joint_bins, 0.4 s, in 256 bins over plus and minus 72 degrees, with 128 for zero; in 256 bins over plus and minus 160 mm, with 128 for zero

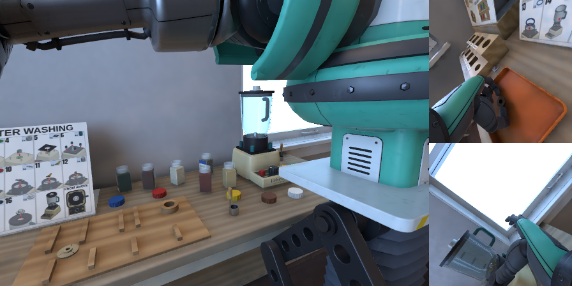R joints 56 98 -99 128 -86 -42 -116, 419 -271 252, 57 82 0, 82 -57 0, 96, tips 15 -33 109, 21 127 110, 4 127 112, -12 127 108, -30 122 87. L joints 19 86 -68 56 68 -23 79, 248 798 -7, 0 0 -100, -25 -97 0, 16, tips 18 -25 107, 18 -68 108, 6 -45 65, -10 -42 57, -22 -41 52. Torso joints 331. Base. Camera -214 372 343, 90 -36 -24, -38 -92 -3

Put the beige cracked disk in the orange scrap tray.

128 128 128 128 128 128 128 255 128 128 128 128 128 128 128 128 128 128 128 128 128 128 128 128 132 128 132 129 127 129 41 127 128 128 127 128 128 128 129 133 128 131 131 128 128 129 128 128 128 128
